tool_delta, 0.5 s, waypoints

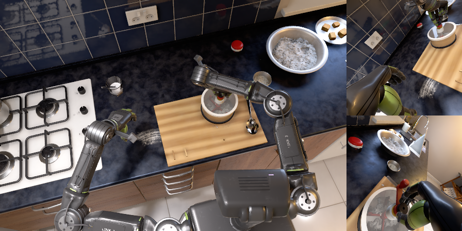R 163 1100 660, 0 100 0, 97 0 24, 20, tips 16 29 124, 23 63 124, 6 65 125, -10 43 56, -22 42 51. L -218 1024 461, 4 100 2, -28 3 -96, 73, tips 15 -2 125, 21 -90 125, 4 -91 125, -13 -91 121, -28 -90 109. Base. Camera 1263, -4 89 45, 100 4 0

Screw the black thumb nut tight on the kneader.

R499500502501500420514t500491500i500508500m500507500r500500501l501500500 L501500500501500501498t500498500i500502500m500502500r500502500l500500500 B500500500
